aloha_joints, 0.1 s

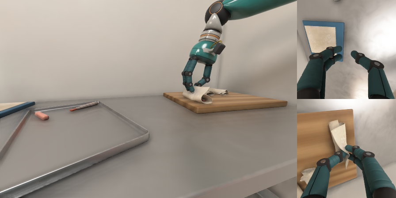R joints 123 91 -96 101 117 -71 -49, 520 -297 912, 5 27 -96, 16 95 27, 0, tips 0 -6 146, 12 5 148, -12 6 147. L joints 116 92 -79 113 97 -81 48, 507 308 935, 19 0 -98, -98 1 -19, 21, tips 0 20 145, 12 -19 146, -12 -18 147. Torso joints 380. Base. Head -18 12. Camera 183 -29 956, 93 -30 -21, -31 -95 0
[2.020, 1.608, -1.376, 1.979, 1.693, -1.418, 0.830, 0.17, 0.000, 0.020, 0.145, 0.012, -0.019, 0.146, -0.012, -0.018, 0.147, 2.149, 1.580, -1.673, 1.754, 2.041, -1.241, -0.858, 0.00, 0.000, -0.006, 0.146, 0.012, 0.005, 0.148, -0.012, 0.006, 0.147, 0.380, 0.000, 0.000, 0.000, -0.313, 0.209]

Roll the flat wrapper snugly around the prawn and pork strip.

[2.020, 1.608, -1.375, 1.980, 1.693, -1.419, 0.831, 0.17, 0.000, 0.020, 0.145, 0.012, -0.019, 0.146, -0.012, -0.018, 0.146, 2.134, 1.597, -1.664, 1.747, 2.074, -1.228, -0.892, 0.00, 0.000, -0.001, 0.144, 0.012, -0.001, 0.145, -0.012, 0.002, 0.145, 0.379, 0.000, 0.000, 0.000, -0.312, 0.209]
